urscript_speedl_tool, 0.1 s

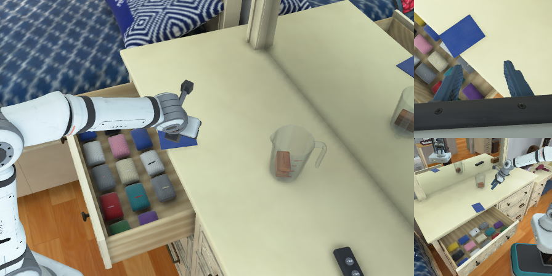R -10 844 760, 17 84 52, 95 0 -31, 57. Camera 1310, 5 75 66, 100 -6 0

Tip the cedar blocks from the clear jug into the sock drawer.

speedl(in_tool([-0.006, 0.219, 0.025, 0.04, 0.32, -0.03]), a=5)
rq_move(132)
